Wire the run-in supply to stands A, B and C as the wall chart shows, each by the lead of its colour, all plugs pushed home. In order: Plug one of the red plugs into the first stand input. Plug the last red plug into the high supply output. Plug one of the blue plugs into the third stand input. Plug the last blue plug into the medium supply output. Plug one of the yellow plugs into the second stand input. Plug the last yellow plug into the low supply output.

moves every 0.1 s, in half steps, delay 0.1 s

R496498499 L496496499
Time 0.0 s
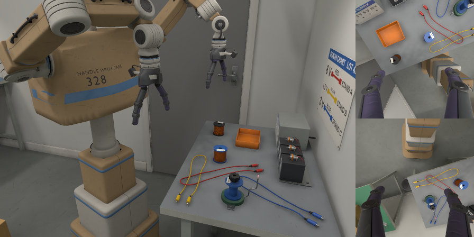C523 R479576437501600502561498579126t500426646i500574647e434501409 L541573522500600498439498421126t500575646i500426647e510483564

B500500502
B501500508
B503501517
B505502525
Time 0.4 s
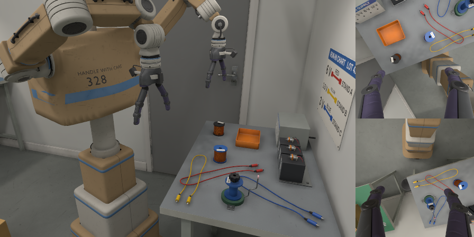C523 R480576438501600502560498580126t500426646i500574647e435501409 L541573524500600498440498420126t500575646i500426647e509482565

B506502534
B507502541
B508503549
B509504556
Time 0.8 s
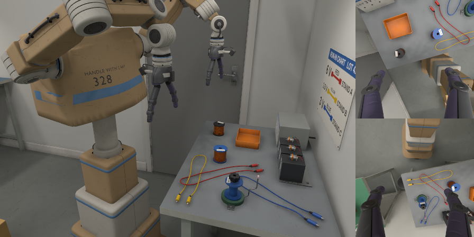C523 R489576445501600502551498586126t500426646i500574647e446501410 L540573536500600498449498414126t500575646i500426647e505483573

B510504562
B511504567
B512505573
B512505576
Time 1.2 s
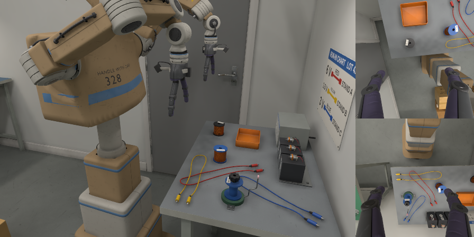C523 R502576458500600502534498594126t500426646i500574647e465501416 L535573558501600498466498406126t500575646i500426647e494483587

B513505579
B513505583
B513505582
B514506584
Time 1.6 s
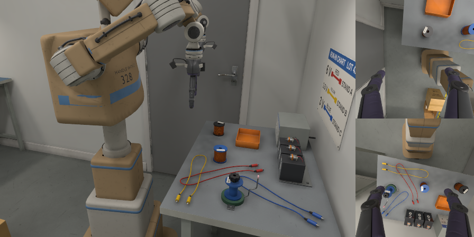C523 R515576479500600502510498599126t500426646i500574647e489501429 L523573583501600498490498401126t500575646i500426647e476483601

B514506584
B513505581
B513505581
B513505578
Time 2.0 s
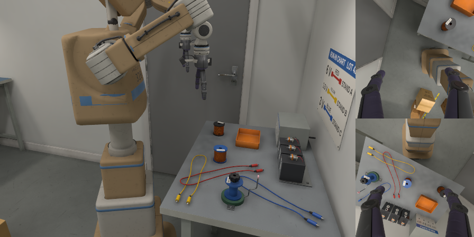C523 R523576502499600502486498599126t500426646i500574647e509501447 L505573606502600498514498401126t500575646i500426647e455483612

B512505572
B511504569
L498498498 B510504563
B509504556
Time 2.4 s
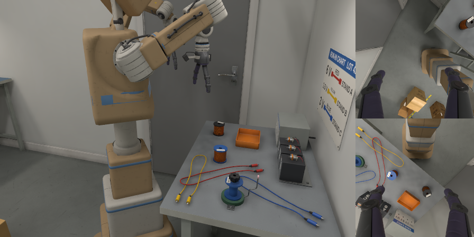C523 R524576523499600502465498594126t500426646i500574647e524501468 L485573621502600499535498406126t500575646i500426647e434483616

B508503550
B507502542
B506502535
B505502527
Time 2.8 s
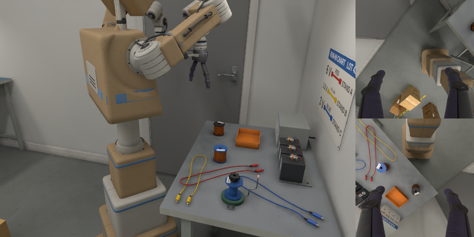C523 R523576537499600502452498588126t500426646i500574647e530501483 L470573628502600499548498412126t500575646i500426647e420483617

B503501518
B501500509
B502500507
B504499514
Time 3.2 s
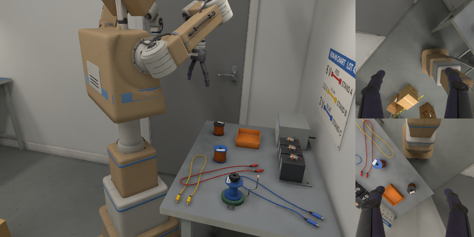C523 R522576542499600502448498586126t500426646i500574647e533501489 L465573630502600499552498415126t500575646i500426647e414483616

B508498527
B512497541
B516496554
B519496563
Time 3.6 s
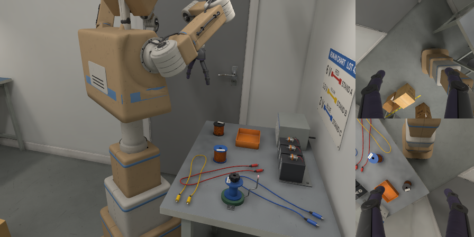C523 R522576551498600502440498580126t500426646i500574647e537501498 L457573633502600499560498420126t500575646i500426647e409483615

B522496570
B523496574
B523496575
B522496572
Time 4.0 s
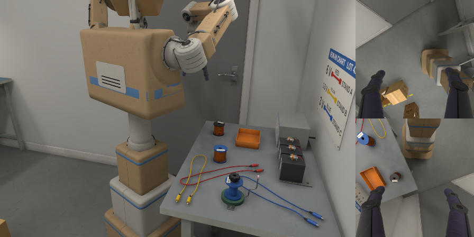C523 R519577570498600501425498566126t500426646i500574647e544501520 L439573637502600500575498434126t500575646i500426647e396483609

B520496567
B518496561
B515497551
B511498537
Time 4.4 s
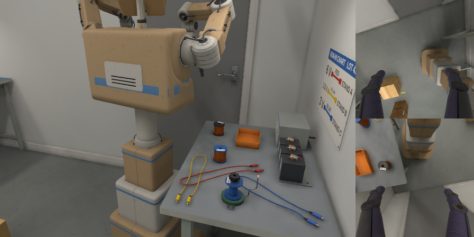C523 R513576587498600501414498550126t500426646i500574647e547501543 L421573637502600500586498450126t500575646i500426647e384483601

B507498523
hold
hold
hold
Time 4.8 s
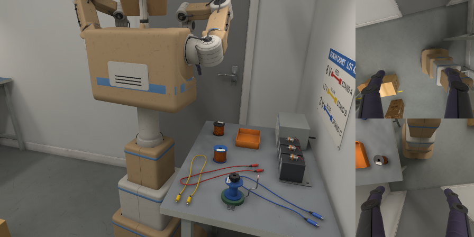C523 R511576591498600501411498545126t500426646i500574647e548501552 L416573636502600500589498455126t500575646i500426647e380483597

hold
hold
hold
hold
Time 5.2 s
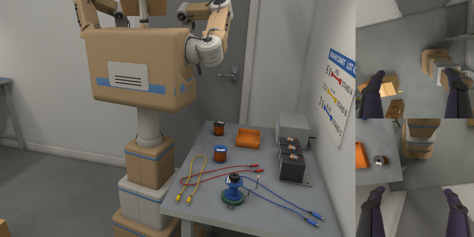C523 R511576591498600501411498545126t500426646i500574647e547501552 L416573636502600500589498455126t500575646i500426647e380483597

hold
hold
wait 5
R520502472t500506500i500493500e526492485
R541510447500504500500t500512500i500488500e555482467
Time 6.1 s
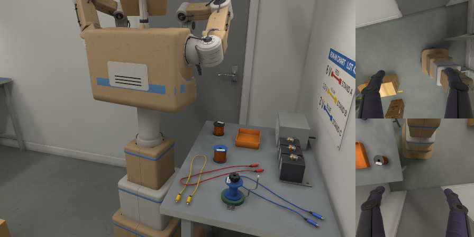C523 R511577591498600501411498545126t500426646i500574647e547501552 L416573636502600500589498455126t500575646i500426647e380483597

R564526430502508500500t500511500i500489500e573478453
R580542426502512500500t500509499i500490499e576480445
R590556433500516500500t500507500i500489500e579504452
R592564444500520500500t500506500i500489500e578532462
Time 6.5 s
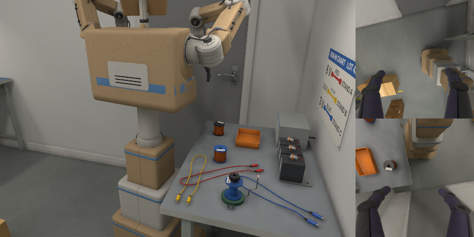C523 R526584577498600503414497551103t500440646i500559647e562497542 L416573636502600500589498455126t500575646i500426647e380482597

R593572450500522500500t500506500i500488500e580548462
R596576448500522498500t500506500i500489498e576554460
R592574446500522498500t500507500i500489493e571552453
R588570441500522498500t500508500i500488487e570560445
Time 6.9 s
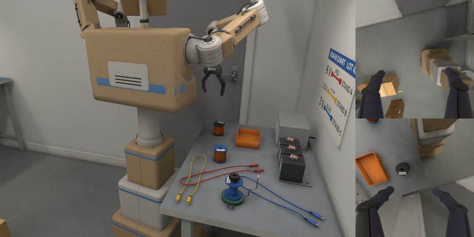C523 R546600567499600503423497564081t500447646i500545646e579506533 L416573636502600500589498455126t500575646i500426647e380483597

R584570432500522498500t500508498i500488486
R576566427502522498500t500508495i500489490
R572564415503524496500t500508492i500489496
R565560406501524496500t500509489i500490499
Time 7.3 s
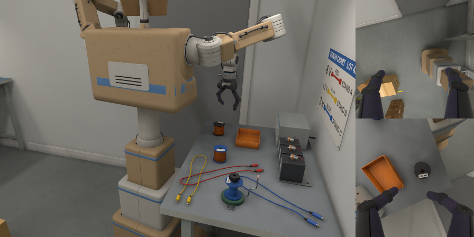C523 R564615552500600504435497576055t500458643i500530631e594518519 L416573636502600500589498455126t500575646i500426647e380483597

R556556400500522498500t500511489i500495500
R550554394500522498500t500510492i500494500e526560376
R541548388502522498500t500507496e512560366
R534544383501522496500t500506499e493556358
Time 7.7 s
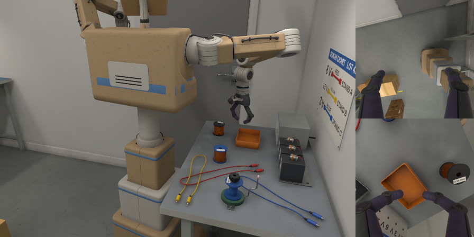C523 R576627531501600504449497586034t500471631i500521631e601531496 L416573636502600500589498455126t500575646i500426647e380483597

R524538380501524496500t500505500e475546355
R514530379501524496500t500508500e457526355
R503524373500524498500t500504499i500496498e439512355
R494520374500522498500t500503500i500499500e422498361
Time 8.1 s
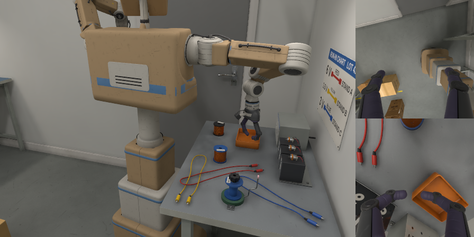C523 R581636505504600504464497593024t500478630i500519631e597540464 L417573636502600500589498455126t500575646i500426647e380483597

R489516382501520496500t500501499i500495498e407492379
R485516397501520496500t500504497i500492496e407494397
R484524423500514498500t500501500i500502500e426500432
R488528452500508500500e456506466
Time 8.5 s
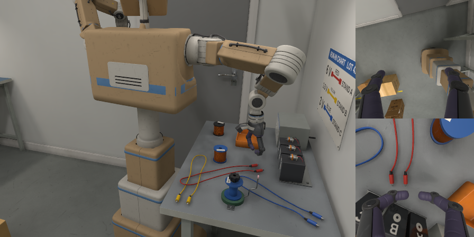C523 R579640481506600504479497598015t500481628i500513628e578540437 L416573636502600500589498455126t500575646i500426647e381483597

R495516477t500499502
R497504492500502500500
Ri500501501
hold
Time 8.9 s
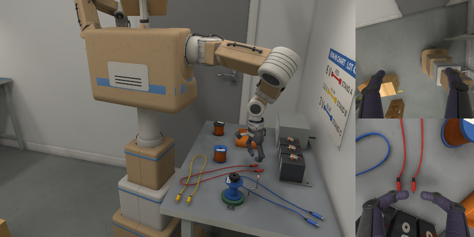C523 R578644477506600504481498598021t500481630i500519630e572540432 L417573636502600500589498455126t500575646i500426647e381483598

hold
hold
R498496500
hold
R498496500
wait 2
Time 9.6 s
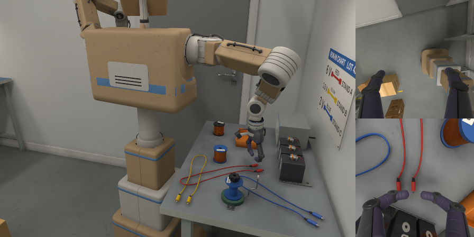C523 R578643477506600504481498598022t500481630i500519631e572540432 L417573636502600500589498455126t500575646i500426647e381483597

R498518500500496498500
R498536498500492498500
R498538498
R501528496
